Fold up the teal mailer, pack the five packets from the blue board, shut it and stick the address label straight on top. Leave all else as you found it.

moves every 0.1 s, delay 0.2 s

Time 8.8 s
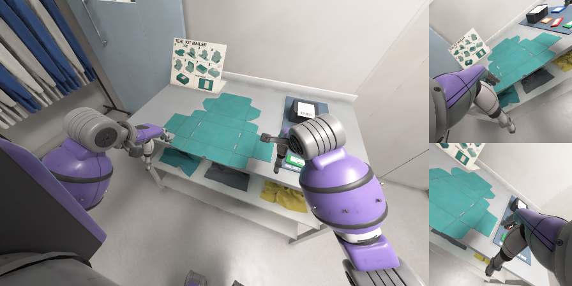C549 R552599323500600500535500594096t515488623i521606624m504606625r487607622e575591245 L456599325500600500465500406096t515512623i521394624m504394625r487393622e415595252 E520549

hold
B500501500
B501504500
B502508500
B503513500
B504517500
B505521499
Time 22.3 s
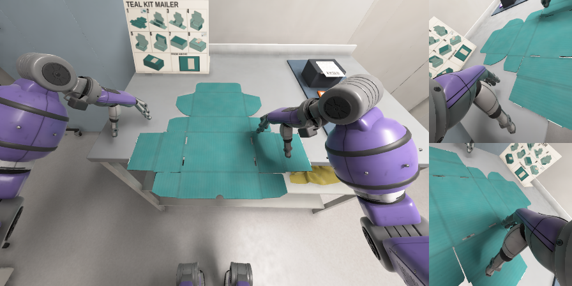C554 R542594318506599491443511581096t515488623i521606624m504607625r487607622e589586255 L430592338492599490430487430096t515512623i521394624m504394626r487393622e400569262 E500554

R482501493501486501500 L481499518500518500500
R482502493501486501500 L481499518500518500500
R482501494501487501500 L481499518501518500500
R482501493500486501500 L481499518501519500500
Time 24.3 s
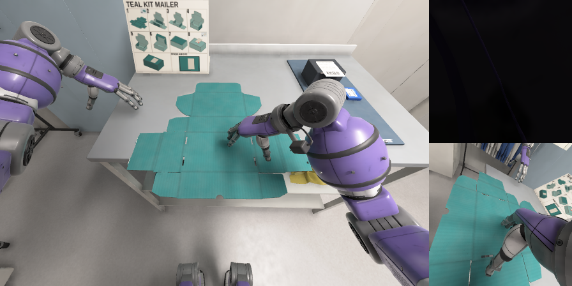C554 R525595312506600497414507550096t515488623i521606624m504607625r487607622e584586258 L413592354489599498403489480096t517531614i524380617m505361612r483364606e409550284 E500554

Li501490492m500495497r499496496
Li501493494m500495496
Li501494495m500495496r500499499
Lm500495496
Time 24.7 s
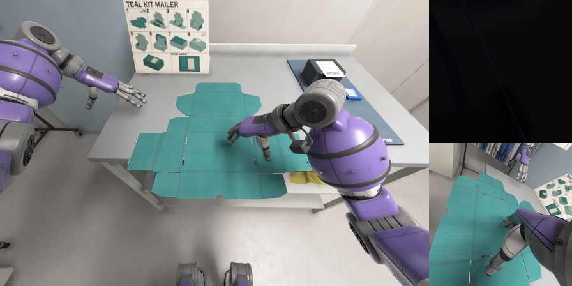C554 R525595312506600497414507550096t515488623i521606624m504607625r487607622e584586258 L413592354489599498403489480096t517531614i525370610m505354608r482355598e409550284 E500554

Li500494495m500496497
Rt500494498i501510496m500510499r499509497 Li500495494m500498498
Rt501485494i502508497m500518495r498517493 Li500495494m500499499
Rt502482491i503507497m501518494r497517492 Li501494493
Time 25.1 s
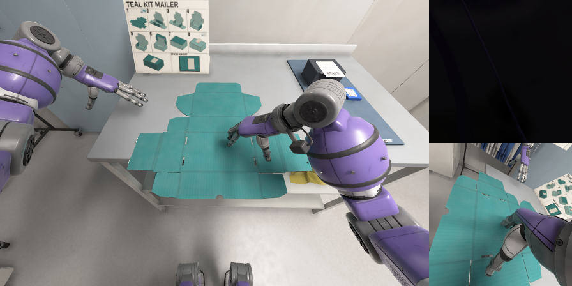C554 R525595312506600497414507550096t515488623i521606624m504607625r487607622e584586258 L413592354489599498403489480096t517531614i526364605m505347603r482355597e409550284 E500554

Ri502507496m501517492r497516491 Li501495495
Ri501507496m500517491r498515489
Ri501507496m500514492r498515489
Ri501509494m500511493r499513489
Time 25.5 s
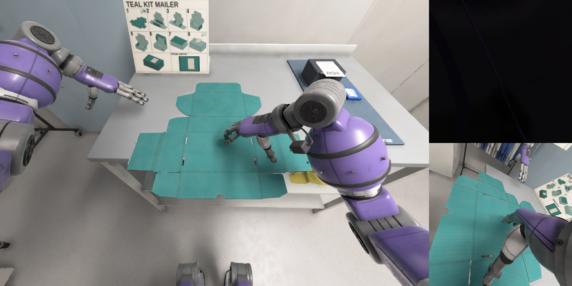C554 R525595312506600497414507550096t517470614i524616619m505630618r484629612e584586258 L413592354489599498403489480096t517531614i527357597m505347602r482355597e409550284 E500554

Ri501509494m500508495r499509492 Li500499499
Ri501509494m500506496
Ri501509492m500505496
Ri501507494m500505496r500501499 Li500499499
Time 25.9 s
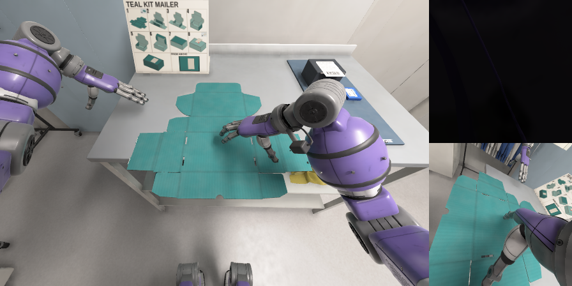C554 R525595312506600497414507550096t517469614i525628612m504645609r483645598e584586258 L413592354489599498403489480096t517531614i527356597m505347602r482355597e409550284 E500554

Ri501507493r500501498
Ri501509491m500504497
R500502500i501507491m500503497r500502498
R500510500m500502498r499504495
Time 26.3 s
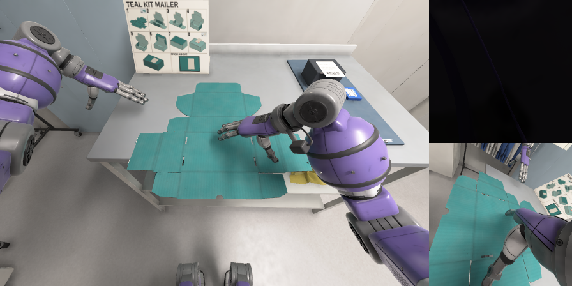C554 R525595312506600497414507550096t517469614i526637604m504651604r483645598e584586258 L413592354489599498403489480096t517531614i527355595m505347602r482355597e409550284 E500554

R499519500r499503496
R499522500i500501499r500499500
R500519500r500498502
R500516499r500498502
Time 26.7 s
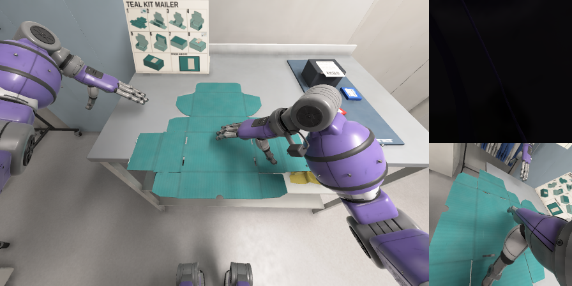C554 R525601312506600497414507550096t517469614i527643596m504653602r482647595e585588255 L413592354489599498403489480096t517531614i527355595m505347602r482355597e409550284 E500554

R500512499501501501500 L502501500
R501506499503501506500 L508507500500501500500
R501499499507500512500e504507475 L515514501
R502497498509500515500t501502501 L519518501500502500500
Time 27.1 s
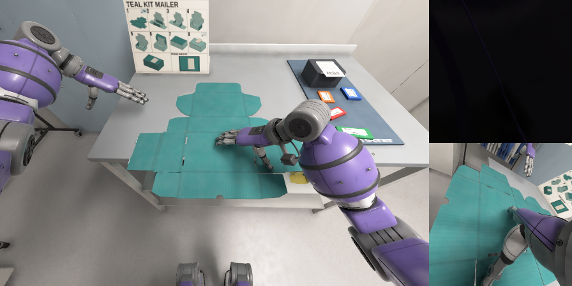C554 R525606312503600498414503551096t517468613i527643596m504653602r482645597e586589250 L414593354490599498403489480096t517531614i527355595m505347602r482355597e409551284 E500554

R503497498509500515500t505502501 L519518501
R503497498509500515500 L519517501500502500500
R503497499508500514500t505501501 L518516501
R502498500505500510500t505500501 L511511501
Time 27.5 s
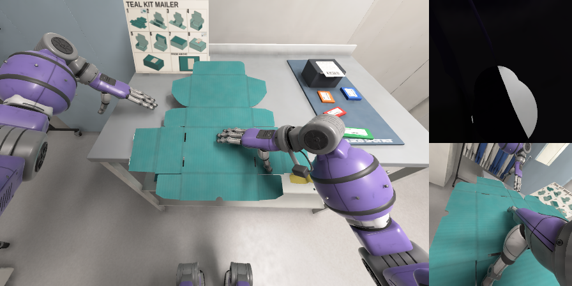C554 R525604312485598509415482550096t519469613i527643596m504653602r482645597e588592238 L421599355489599498402489482096t517531614i527355595m505347602r482355597e412556284 E500554

Rt505500501
Rt505501501 L500500501
R499500500501500501500t497503501
R500500500t493504501
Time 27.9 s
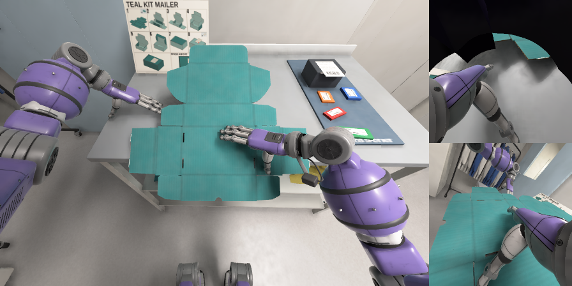C554 R526603312474596515418470548096t527468614i527643596m504653602r482645597e588592234 L425603355489599498402489483096t517531614i527355595m505347602r482355597e413558284 E500554

Rt496503501
Rt503500500
Rt508498500 L500500500
Rt506499500
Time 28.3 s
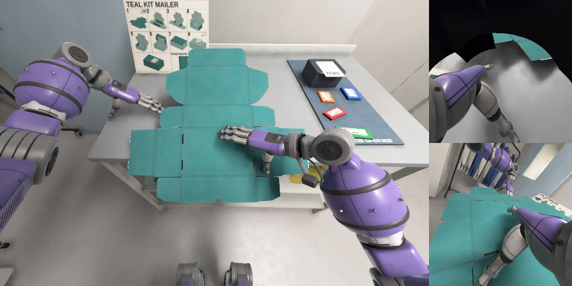C554 R526603312474595515418470548096t525469613i527643596m504653602r482645597e588592234 L425603355489599498402489483096t517531614i527355595m505347602r482355597e413558284 E500554

Rt499500500
Rt491501500 L502500500
Rt493502501 L512502501500501500500
Rt499501501 L523504502500502500500
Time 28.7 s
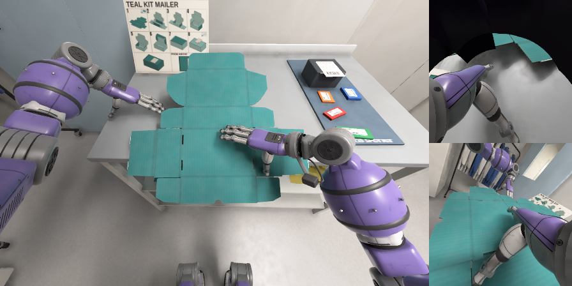C554 R526603312474595515418470548096t531469613i527643596m504653602r482645597e588592234 L425603355489599498402489483096t517531614i527355595m505347602r482355597e413558284 E500554

Rt504499500 L529505502500503500500
Rt503499500 L530505502
Rt497501500 L530503502500502500500
Rt492503501 L529501502500502500500
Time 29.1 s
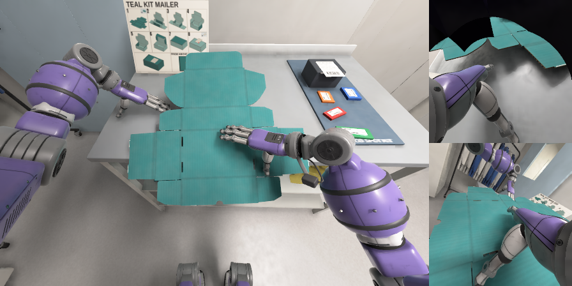C554 R526603312474595515418470548096t531469613i527643596m504653602r482645597e588592234 L435604356489599498402489486096t517531614i527355595m505347602r482355597e417560285 E500554

L529500503
Rt500500501 L529500503500501499500
Rt505498500 L529500504500502499500
R499501501500500499500t503499500 L527500503500502500500
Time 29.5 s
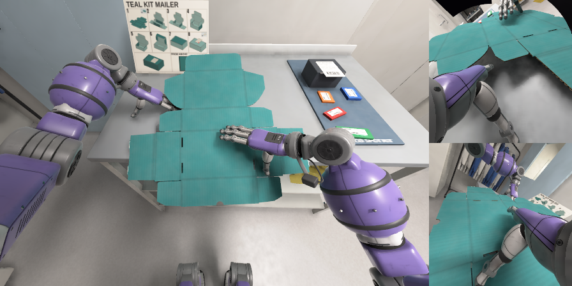C554 R526603312474595515418470548096t527469613i527643596m504653602r482645597e588592234 L447605357489599499401489488096t517531614i527355595m505347602r482355597e423562287 E500554

R498503500496500494500t493502501 L518500502
R497504500493499489500t490502500 L506499501
R497505501492499486500t498501500 L501499501
R497505502492500485500t504499499r501499501 L501499501
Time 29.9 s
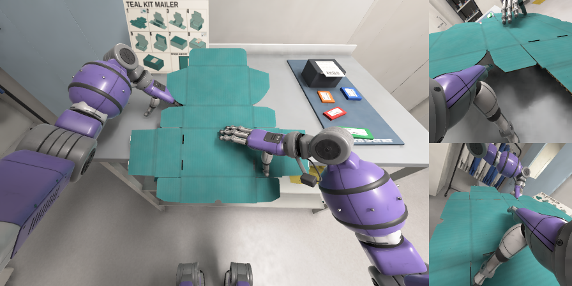C554 R525604312480597512416477549096t527469614i527643596m504653602r482645597e588591239 L456605358489599499401489490096t517531614i527355595m505347602r482355597e427562289 E500554

R498504502491500485500t506498499r501498503 L501499502500501500500
R498503503491499486500t502498499m500498502r502496505 L501499502
R499498507494495491500t499499500m501496505r502495506
R500493511497491495500t501499499m501493508r503495506 L501498501i500497496
